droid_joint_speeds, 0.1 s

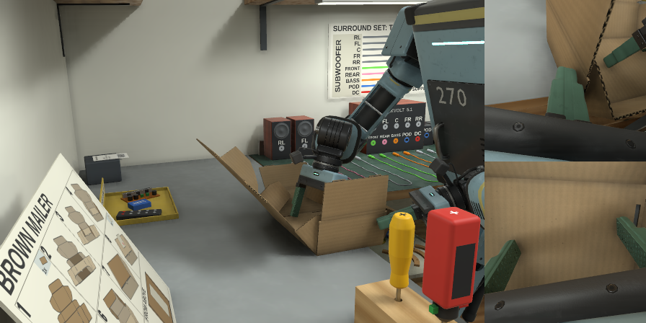R joints 41 30 -50 120 26 -94 -141, 408 -124 837, 33 11 -94, 32 -95 0, 110. L joints 68 30 -120 132 -37 -92 98, 325 48 880, 88 -33 -35, -35 -94 -1, 0. Torso joints 478. Base. Camera 819 807 1230, -25 -94 -24, -96 26 -3

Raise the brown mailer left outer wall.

[0.00, 0.00, 0.00, 0.01, 0.00, 0.00, 0.00, 0.00, 0.12, -0.01, -0.08, -0.08, -0.11, 0.40, -0.01, 1.00, 0.000, 0.000, 0.000, 0.00]
